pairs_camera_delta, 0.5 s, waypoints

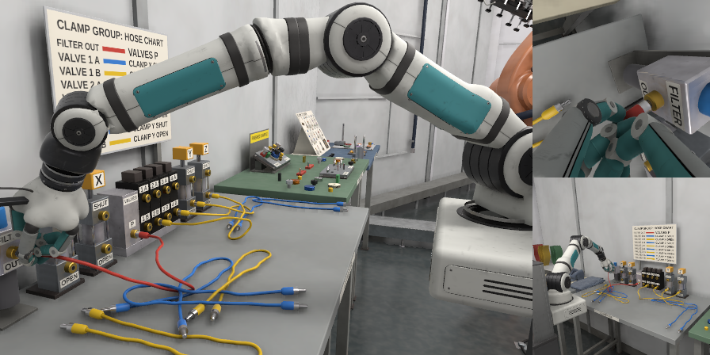R -375 127 648, -46 82 34, 3 -36 93, 12, tips 0 -6 143, -20 7 93, 16 21 147, -7 7 147, 12 4 124. Base. Camera 393, 1 -98 -22

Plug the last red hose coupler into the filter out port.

position x=+0 y=-3 z=+2 rotation rx=+0.1 ry=-0.1 rz=+0.5 grip=-4 thumb thumb_x=+0 thumb_y=+11 thumb_z=-8 index index_x=+0 index_y=+0 index_z=+1 middle middle_x=+1 middle_y=-5 middle_z=-1 ring ring_x=+13 ring_y=-11 ring_z=-11 little little_x=+0 little_y=+0 little_z=+0 | base forward=+0 left=+0 turn_left=+0.0
